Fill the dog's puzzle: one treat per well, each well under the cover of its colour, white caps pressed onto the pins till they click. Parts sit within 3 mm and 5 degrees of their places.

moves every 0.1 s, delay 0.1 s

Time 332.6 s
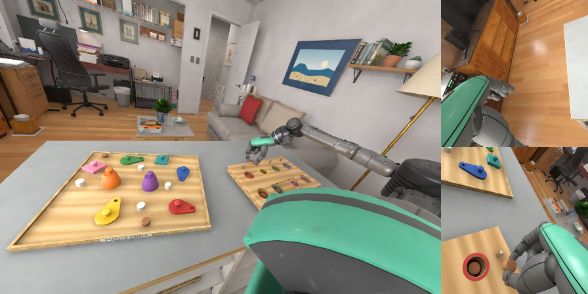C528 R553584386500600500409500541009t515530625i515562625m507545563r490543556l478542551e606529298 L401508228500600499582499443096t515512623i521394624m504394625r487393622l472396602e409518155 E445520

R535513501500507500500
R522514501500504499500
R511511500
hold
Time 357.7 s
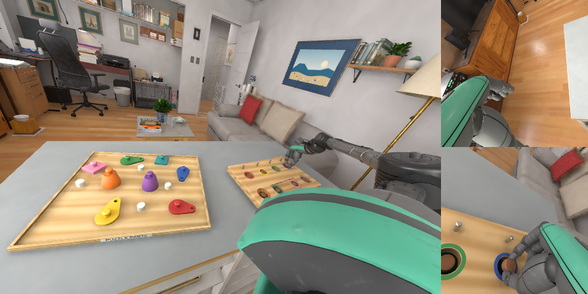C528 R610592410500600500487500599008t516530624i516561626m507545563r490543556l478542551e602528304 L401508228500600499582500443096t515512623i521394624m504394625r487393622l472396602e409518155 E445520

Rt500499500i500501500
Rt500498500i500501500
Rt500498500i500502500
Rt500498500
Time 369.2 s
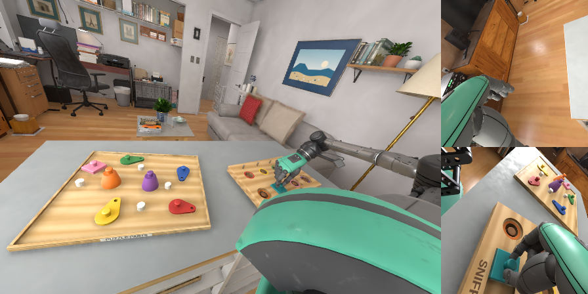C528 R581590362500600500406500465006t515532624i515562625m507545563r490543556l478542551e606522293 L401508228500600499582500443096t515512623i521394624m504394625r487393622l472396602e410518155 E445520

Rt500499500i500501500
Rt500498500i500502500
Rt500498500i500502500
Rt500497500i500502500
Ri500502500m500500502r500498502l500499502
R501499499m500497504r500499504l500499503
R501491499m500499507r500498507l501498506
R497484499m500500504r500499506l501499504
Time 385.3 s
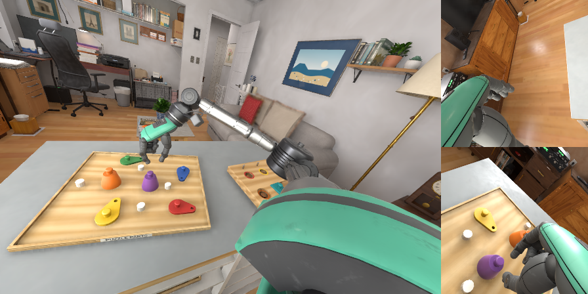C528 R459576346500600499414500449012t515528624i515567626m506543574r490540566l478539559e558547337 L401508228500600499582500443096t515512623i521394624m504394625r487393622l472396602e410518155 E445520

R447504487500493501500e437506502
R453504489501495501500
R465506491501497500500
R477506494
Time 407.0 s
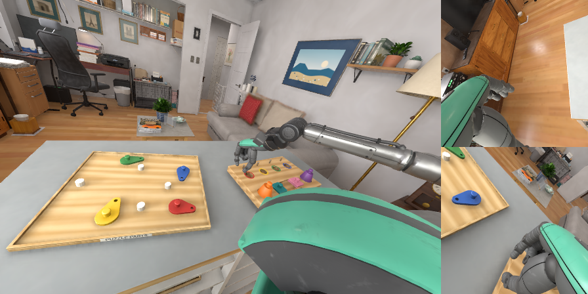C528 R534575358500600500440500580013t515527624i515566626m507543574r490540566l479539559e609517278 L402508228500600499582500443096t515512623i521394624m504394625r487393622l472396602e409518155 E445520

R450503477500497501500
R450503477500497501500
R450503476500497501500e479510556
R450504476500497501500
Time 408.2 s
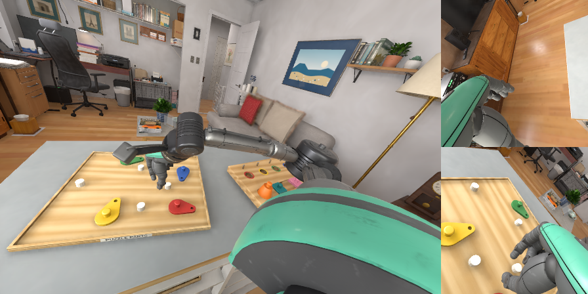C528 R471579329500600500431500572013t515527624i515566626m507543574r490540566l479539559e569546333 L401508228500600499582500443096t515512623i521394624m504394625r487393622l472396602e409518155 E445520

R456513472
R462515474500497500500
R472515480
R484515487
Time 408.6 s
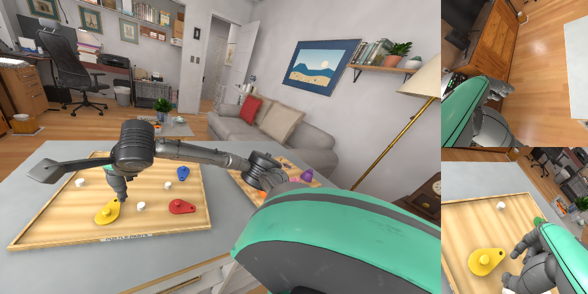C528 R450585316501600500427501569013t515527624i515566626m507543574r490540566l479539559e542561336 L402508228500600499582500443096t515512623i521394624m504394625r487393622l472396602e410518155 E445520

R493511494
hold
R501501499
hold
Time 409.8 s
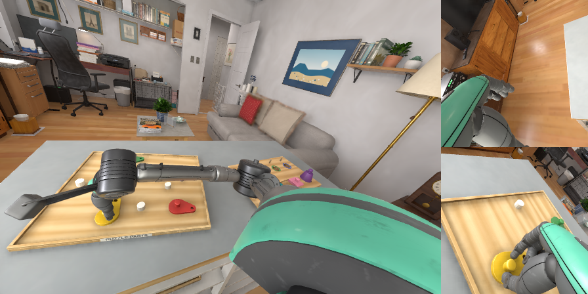C528 R445596313500600500427500568013t515527624i515566626m507543574r490540566l479539559e540566334 L402508228500600499582499443096t515512623i521394624m504394625r487393622l472396602e410518155 E445520

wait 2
Rt500502500i500495499
Rt500504500i501493499
Ri501494500
Rt500504500i501496500
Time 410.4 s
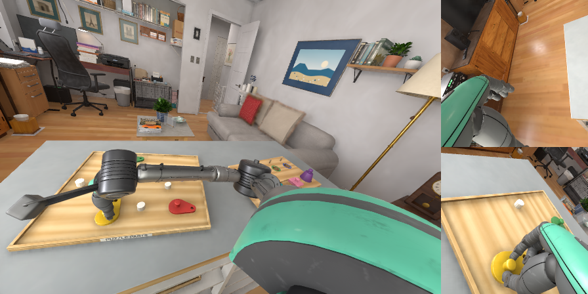C528 R445596313500600500427500568008t515529624i516561625m507543574r490540566l479539559e540566334 L402508228500600499582500443096t515512623i521394624m504394625r487393622l472396602e410518155 E445520

Rt500501500i500499500
Rt500505499i500495498m500500498r500500499l500500499
R500499499t501509497i501491496m500500497r500500497l500500497
R500491499m500500497
R502482502t501510497i502491497m500500497r500500497
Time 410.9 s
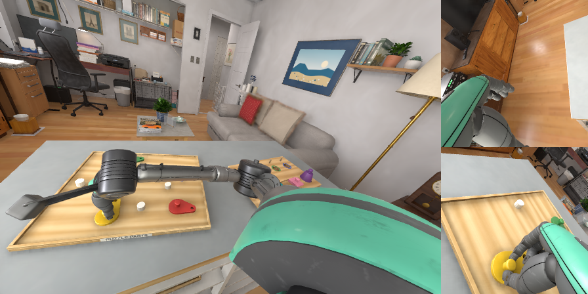C528 R445596313500600500427500568006t515530624i516560625m507543573r490540565l479539558e539566334 L402508228500600499582500443096t515512623i521394624m504394625r487393622l472396602e410518155 E445520

R510476513501499500500i501491498m500500497r500500497l501501498
R519476525500498500500m500500497l501501498
R529479534500497501500m500500497r500500497l501501498e541475504
R535484539500496500500m500500497l500500498e552470501
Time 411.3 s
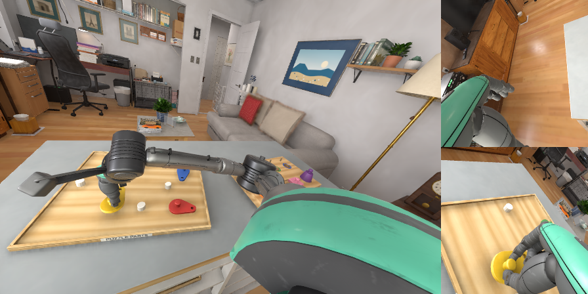C528 R448589317500600501426500567005t516531624i516559625m507543569r490540561l479540555e544562336 L402508228500600499582499443096t515512623i521394624m504394625r487393622l472396602e410518155 E445520

R539488540500496500500m500500497r500501497l500500498
R541491539500496500500
R543493537500496500500m500500497r500501498l500501498
R545493536500496500500
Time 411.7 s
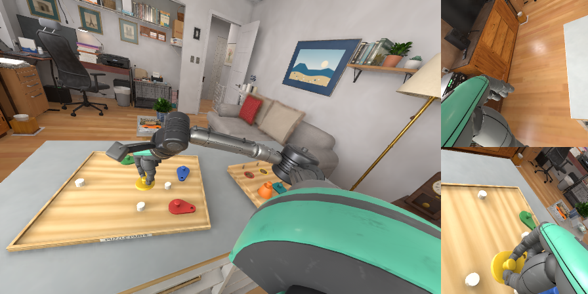C528 R464582335500600500422500563005t515531624i516559625m507544565r490541558l479540553e568546333 L401508228500600499582499443096t515512623i521394624m504394625r487393622l472396602e409518155 E445520

R546494535500496500500
R547495534500496500500m500501499r500501499l500501499
R548496533500495500500e526471471
R549497532501495501500e520482474
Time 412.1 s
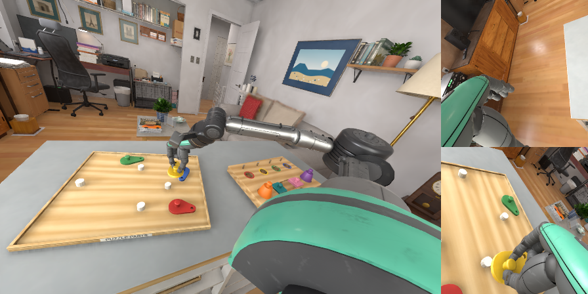C528 R482580350500600500418500558006t515531624i516559625m507544563r490542557l478542551e588525320 L401508228500600499582499443096t515512623i521394624m504394625r487393622l472396602e409518155 E445520

R549498530501496500500
R550498528500496500500
R551499527500495499500
R551499526500495499500
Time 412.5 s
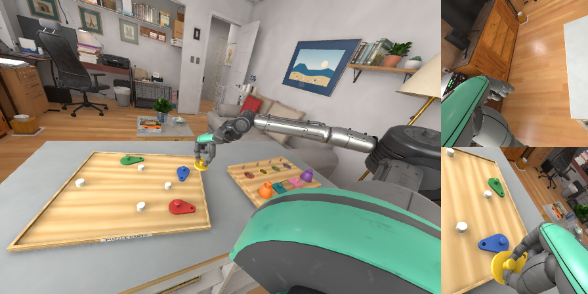C528 R499579361500600501415499553006t515531624i516559625m507545563r490542556l478542551e597518307 L401508228500600499582500443096t515512623i521394624m504394625r487393622l472396602e409518155 E445520

R552500525500495499500
R552500524500495500500
R553501522500495500500
R554501520500495499500
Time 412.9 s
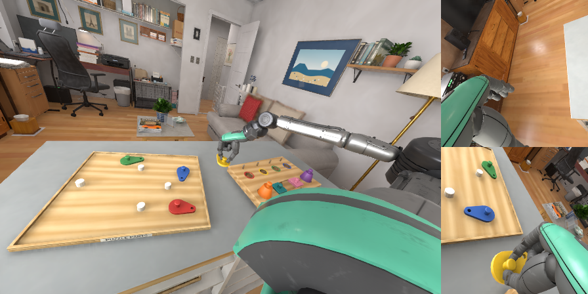C528 R523579374499600500412499547006t515531624i516559625m507545563r490542556l478542551e602520300 L401508228500600499582499443096t515512623i521394624m504394625r487393622l472396602e409518155 E445520

R554502519500496499500
R554502517500496499500
R555503515500495500500
R554504513500495500500
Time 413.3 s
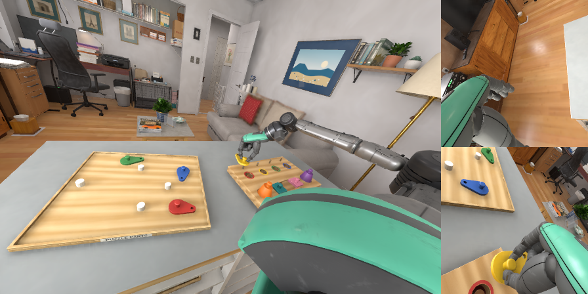C528 R545579382500600500409500541006t515531624i516559625m507545563r490542556l478542551e605525298 L401508228500600499582500443096t515512623i521394624m504394625r487393622l472396602e409518155 E445520

R550505509
R543506506500498499500
R532507503500498499500
R520507500
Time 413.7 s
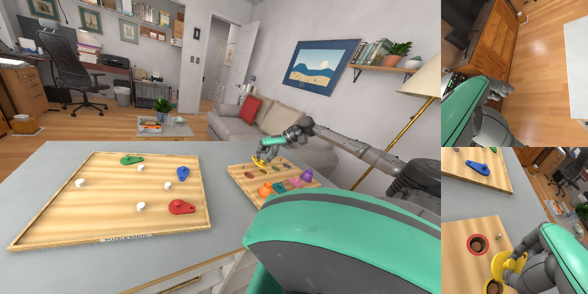C528 R565581387499600500407499536006t515531624i516559625m507545563r490542556l478542551e606529298 L401508228500600499582500443096t515512623i521394624m504394625r487393622l472396602e409518155 E445520

R510504499
hold
hold
hold
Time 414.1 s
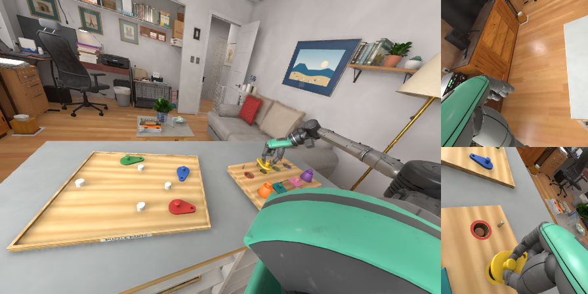C528 R571583387500600500406500535006t515531624i516559625m507545563r490542556l478542551e606530298 L401508228500600499582500443096t515512623i521394624m504394625r487393622l472396602e409518155 E445520

R501503500501501500500
R502505501501502500500
R502506500500502500500
R501506499
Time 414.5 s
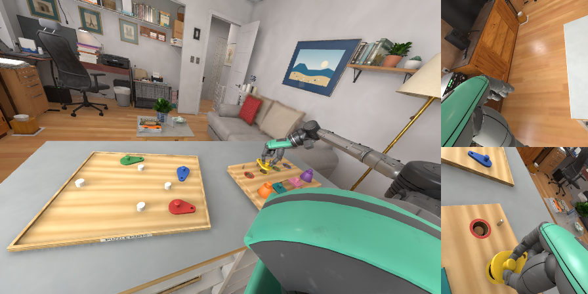C528 R571584388500600501407500537006t515531624i516559625m507545563r490542556l478542551e606530298 L401508228500600499582500443096t515512623i521394624m504394625r487393622l472396602e409518155 E445520

R500506499
R500507500
R501510500
R501513499
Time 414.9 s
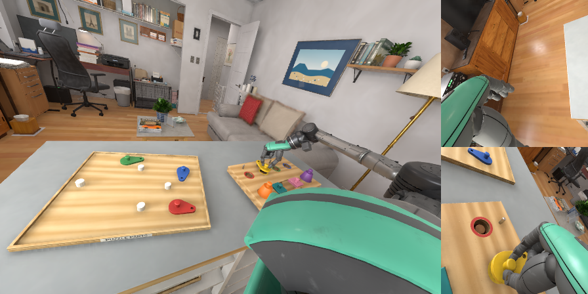C528 R571587388500600500407500537006t515531624i516559625m507545563r490542556l478542551e606530298 L401508228500600499582500443096t515512623i521394624m504394625r487393622l472396602e409518155 E445520

R501511499
R501508499
R501504500
hold
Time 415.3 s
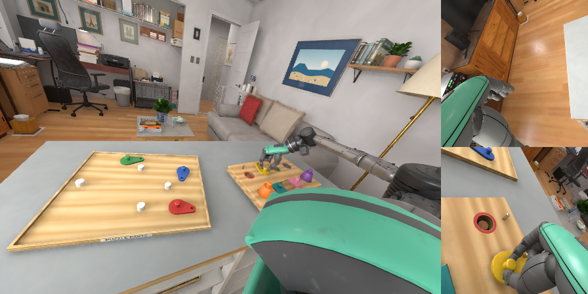C528 R571591388500600500407500537006t515531624i516559625m507545563r490542556l478542551e606531298 L401508228500600499582500443096t515512623i521394624m504394625r487393622l472396602e409518155 E445520

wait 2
Rt500505499i501495498
Rt501500500i500499500
Rt500499500i500501500
Rt500498500i500502500
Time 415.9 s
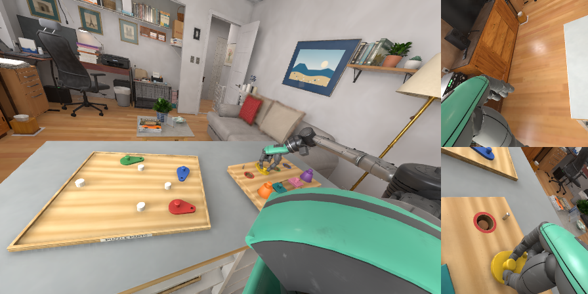C528 R571591388500600500407500537007t515530624i516560625m507545563r490542556l478542551e606531298 L401508228500600499582500443096t515512623i521394624m504394625r487393622l472396602e409518155 E445520

Rt500498500i500502500
Rt500498500i500502500
Ri499502500m500500501
Rt499500500i500504500m500500502r500498503l500499501
Ri500503500m499499507r500498506l501498505
Rm499499505r500499505l500498504
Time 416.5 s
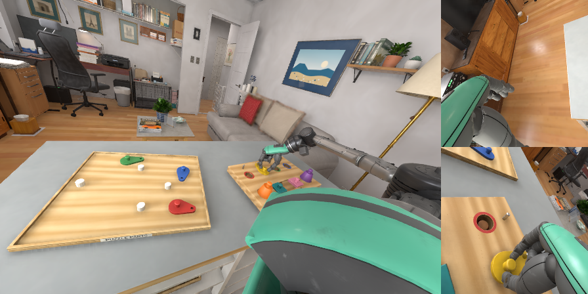C528 R571591388500600500407500537011t515527624i515563625m507545563r490542556l478542551e606531298 L401508228500600499582500443096t515512623i521394624m504394625r487393622l472396602e409518155 E445520

R501496499m500498505r500500503l501498506
R500487499m500499504r500500502
R490482497500498500500r500500502l501499504
R473483494500494500500t500499500r500500502l500500502
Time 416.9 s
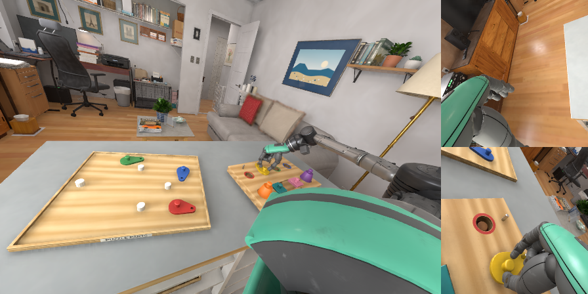C528 R571589388500600500407500537012t515528624i516566625m506543570r490540562l479539557e606531298 L401508228500600499582499443096t515512623i521394624m504394625r487393622l472396602e409518155 E445520

R458488491500488500500m500501502r500500502
R450493489500482500500r500500502
R446497489500479500500m500501502
R445498489500477500500
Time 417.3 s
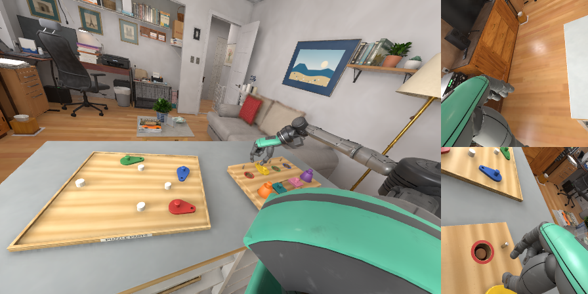C528 R558583385500600500403500526012t515527624i516566625m506543573r490540565l479539559e604530301 L401508228500600499582500443096t515512623i521394624m504394625r487393622l472396602e409518155 E445520

R446499489500477500500
R446499488500477501500
R446500488500476501500
R446501488500476500500
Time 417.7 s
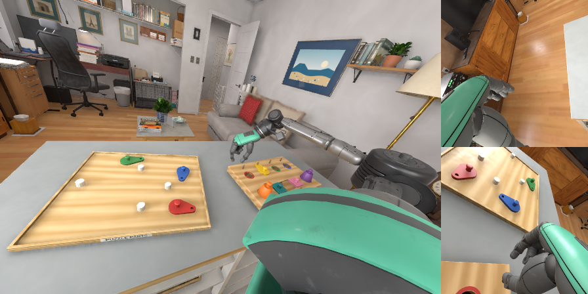C528 R535582380501600500400501493013t515527624i516566625m506543574r490540566l479539559e598532311 L401508228500600499582500443096t515512623i521394624m504394625r487393622l472396602e409518155 E445520

R446503489500477500500
R446503489500477500500
R446504488500476500500
R446505488500476500500
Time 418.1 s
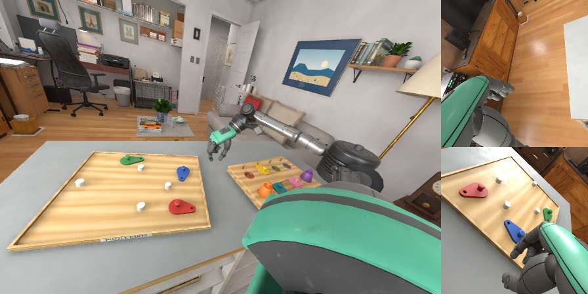C528 R512583376500600500409500459013t515527624i516566625m506543574r490540566l479539559e585536324 L401508228500600499582500443096t515512623i521394624m504394625r487393622l472396602e409518155 E445520

R449507489500479500500
R454509490500484500500
R466511492500489501500
R479512494501494501500
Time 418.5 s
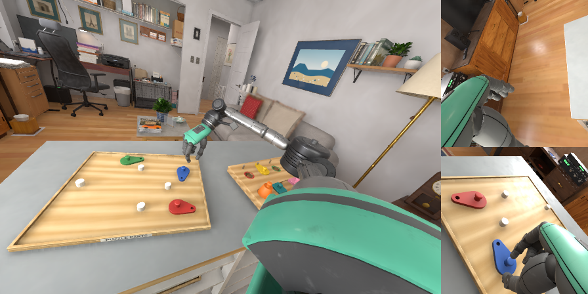C528 R488585371501600500428500431013t515527624i516566625m506543574r490540566l479539559e566542335 L401508228500600499582500443096t515512623i521394624m504394625r487393622l472396602e410518155 E445520

R491509497501497500500
R498504498
R501501499
hold
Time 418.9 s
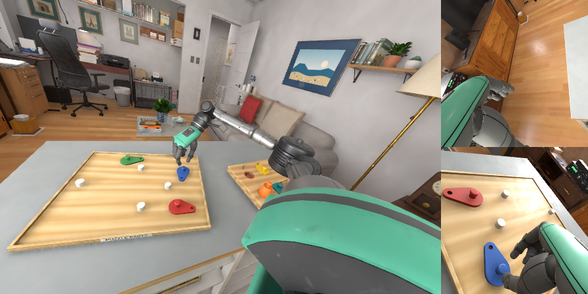C528 R482589370501600500432501426013t515527624i516566625m506543574r490540566l479539559e561544336 L401508228500600499582500443096t515512623i521394624m504394625r487393622l472396602e409518155 E445520

hold
R501509500
R501518500500500501500
R501520500
R502515500
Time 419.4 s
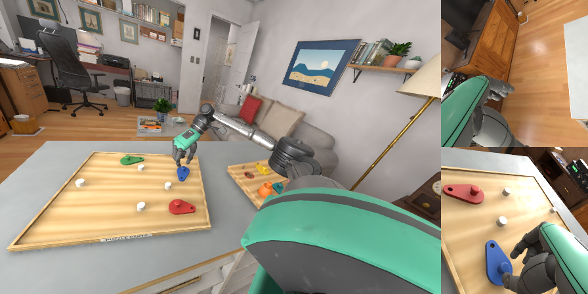C528 R481593370500600500432500426013t515527624i516566625m506543574r490540566l479539559e561545336 L401508228500600499582500443096t515512623i521394624m504394625r487393622l472396602e409518155 E445520

R501508499
hold
hold
hold
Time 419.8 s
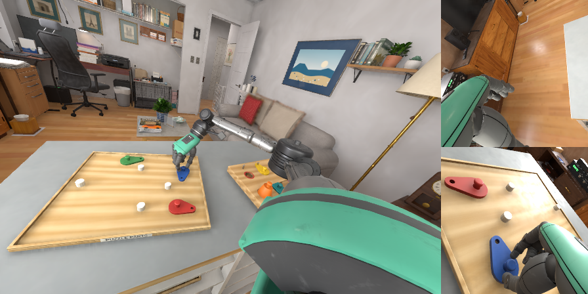C528 R482597370500600500432500426013t515527624i516566625m506543574r490540566l479539559e561546336 L401508228500600499582500443096t515512623i521394624m504394625r487393622l472396602e409518155 E445520

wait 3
R502499498
hold
R501500499
hold
Rt501502500i500497500
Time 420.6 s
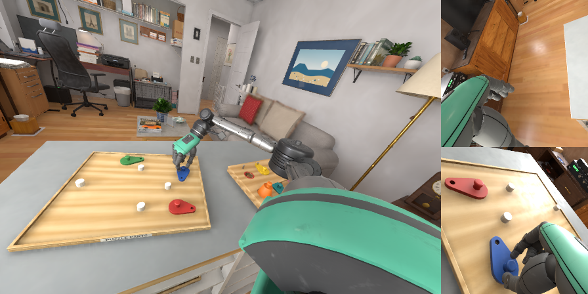C528 R482596370500600500432500426013t515527624i516566625m506543574r490540566l479539559e561546336 L401508228500600499582500443096t515512623i521394624m504394625r487393622l472396602e409518155 E445520

Rt501504500i500495500
Ri500495500
Rt500504500i500495500
Rt500501500
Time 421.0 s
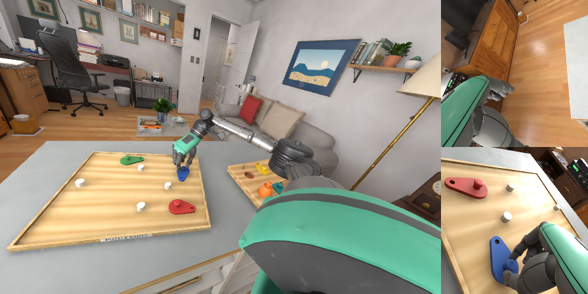C528 R482596370500600500432500426008t515530624i516562626m506543574r490540566l479539559e561546336 L401508228500600499582500443096t515512623i521394624m504394625r487393622l472396602e409518155 E445520

Rt500503499i500496498
Rt500507498i501492497m500500497r500500498l500500498
Rt501510498i502491497r500500497l501500497
R501499499t501510498m500500497
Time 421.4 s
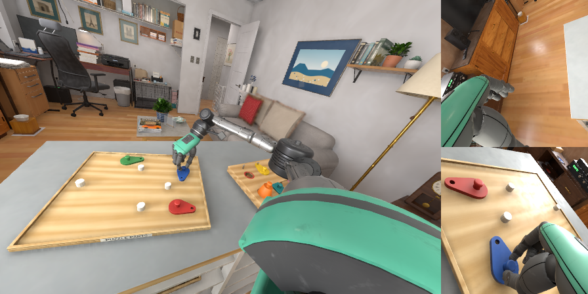C528 R482596370500600500432500426006t515530624i516560625m506544573r490540565l479539558e561546336 L401508228500600499582500443096t515512623i521394624m504394625r487393622l472396602e409518155 E445520

R501491499m500500497r500500497l501501497
R503482501500501500500i501491497m500500497r500500497
R513476510500506500500m500500497l500500498
R524475520500513500500m500500497r500500497l500500498
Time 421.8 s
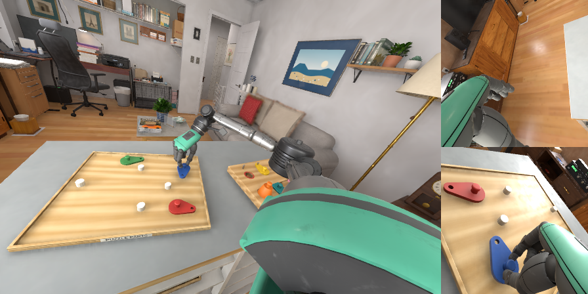C528 R482591371500600500432500427006t515531624i516560625m507544569r491540561l479540555e561545336 L401508228500600499582499443096t515512623i521394624m504394625r487393622l472396602e410518155 E445520

R535479528499521500500
R542485530499528500500t501509497m500500497r499501497l500501498
R548490530500532500500
R550491528500533500500m500500497l500501498
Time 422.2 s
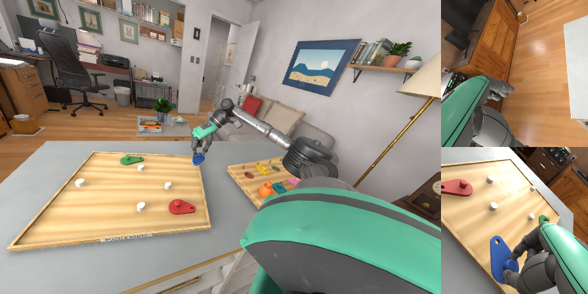C528 R494584381500600499414500449006t515531624i516560625m507544566r490540558l479540553e570541333 L401508228500600499582499443096t515512623i521394624m504394625r487393622l472396602e410518155 E445520

R551493526500533500500
R551494524501534500500m500501498r500501499l500501499e526493484
R552496523501534500500
R553496521500534501500
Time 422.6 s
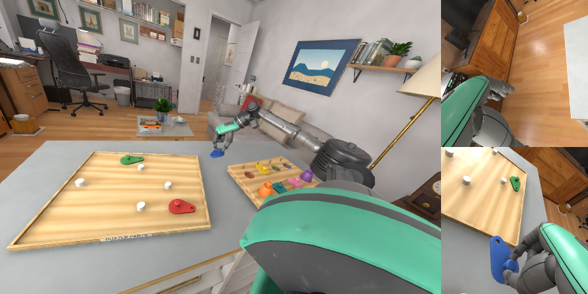C528 R518580394500600500400500501006t515531624i516560625m507545563r490541557l478541551e584536325 L402507228500600499582499443096t515512623i521394624m504394625r487393622l472396602e410518155 E445520

R554497519500534500500r500502499
R555498517500533500500
R555498516501533500500
R555499516501534500500e512494486
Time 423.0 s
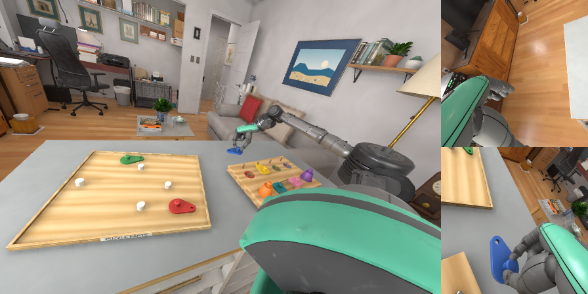C528 R537579402500600499410500543006t515531624i516560625m507545563r490543556l478542551e594532315 L402507228500600499582500443096t515512623i521394624m504394625r487393622l472396602e409518155 E445520

R555499514500534500500
R556499512500534500500
R557501510500534499500
R556501508500533499500
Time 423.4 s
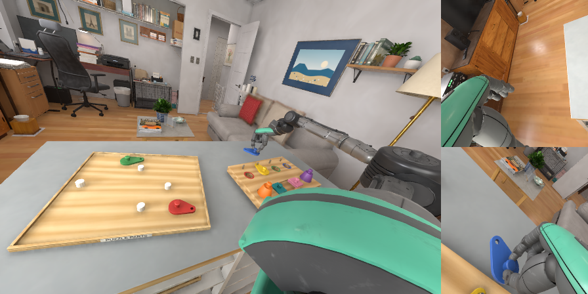C528 R563579409499600500446500584006t515531624i516560625m507545563r490543556l478542551e600529308 L401508228500600499582500443096t515512623i521394624m504394625r487393622l472396602e409518155 E445520

R556501506500533500500
R557501505500534500500
R558503503500534499500
R556504500500533499500
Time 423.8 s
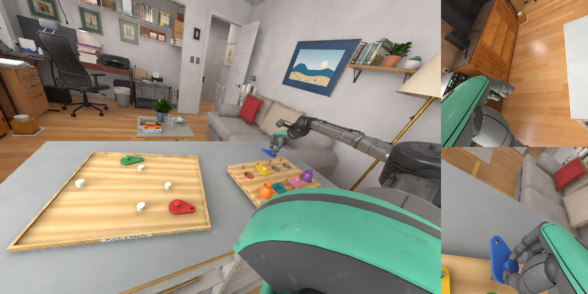C528 R587579412499600500492500600006t515531624i516560625m507545563r490543556l478542551e601523303 L401508228500600499582500443096t515512623i521394624m504394625r487393622l472396602e409518155 E445520

R551505497500528499500
R544506495500521500500
R531507495500513500500
R519507496500506499500
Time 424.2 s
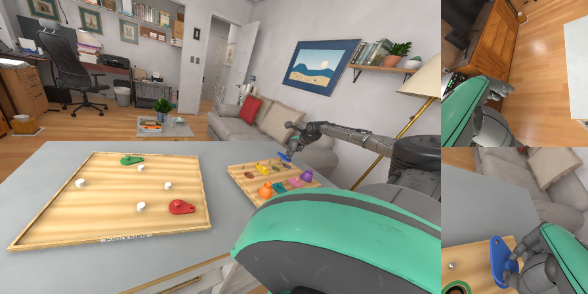C528 R605581411499600500526501596006t515531624i516560625m507545563r490543556l478542551e601519302 L401508228500600499582500443096t515512623i521394624m504394625r487393622l472396602e409518155 E445520

R510505497500502499500
hold
hold
hold
R500502499
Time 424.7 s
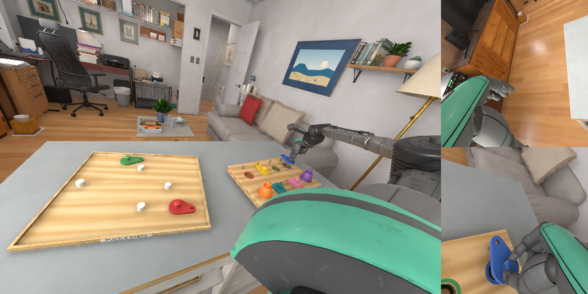C528 R610583410500600500532500595006t515531624i516560625m507545563r490543556l478542551e601519302 L401508228500600499582500443096t515512623i521394624m504394625r487393622l472396602e409518155 E445520

R500504499500499500500
R501505499
R501505499
R501506499
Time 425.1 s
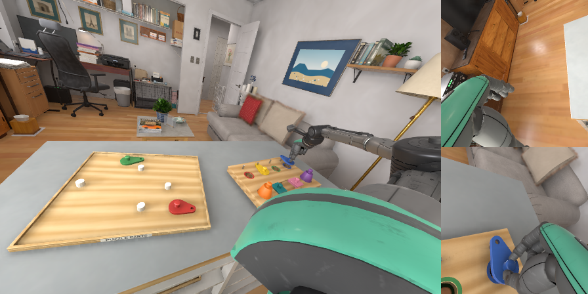C528 R610584410500600500531500595006t515531624i516560625m507545563r490543556l478542551e601519302 L401508228500600499582500443096t515512623i521394624m504394625r487393622l472396602e409518155 E445520

R500507499
R501510500
R501512500
R501511500
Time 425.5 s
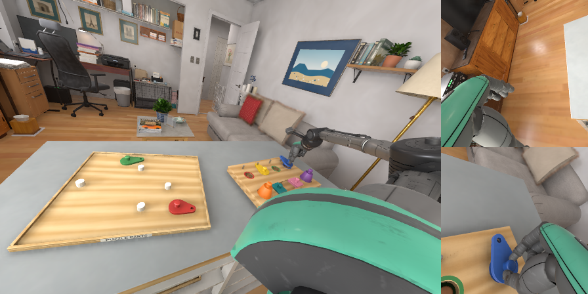C528 R610588410500600500531500595006t515531624i516559625m507545563r490543556l478542551e601520302 L401508228500600499582500443096t515512623i521394624m504394625r487393622l472396602e409518155 E445520

R500509500
Ri501493498
hold
hold
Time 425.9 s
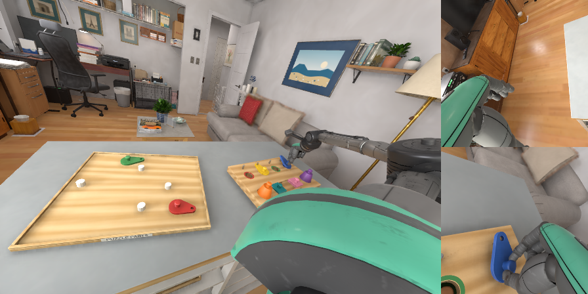C528 R610589411500600501531499595006t516531624i516559625m507545563r490543556l478542551e601520303 L401508228500600500582500443096t515512623i521394624m504394625r487393622l472396602e410518155 E445520

R501500500
R501495499499499500500
R506494492500495500500
R511497484500491500500
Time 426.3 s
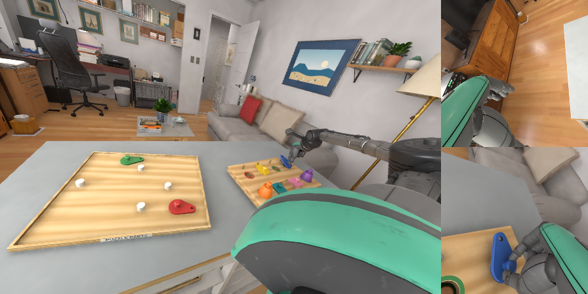C528 R610588410500600500530500595006t516531624i516560625m507545563r490543556l478542551e601520302 L401508228500600499582499443096t515512623i521394624m504394625r487393622l472396602e409518154 E445520

R509503486500493500500
R504509494
R501510499
R501508501
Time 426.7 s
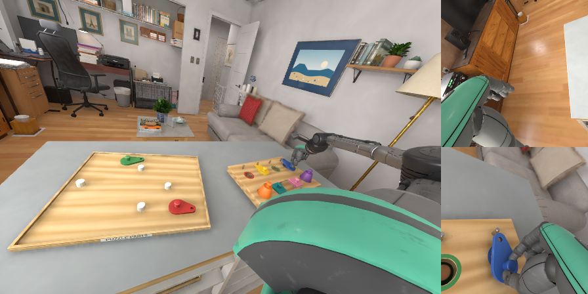C528 R613589406500600500522500597006t516531624i516560625m507545563r490543556l478542551e604521298 L401508228500600499582500443096t515512623i521394624m504394625r487393622l472396602e409518155 E445520

hold
hold
hold
hold
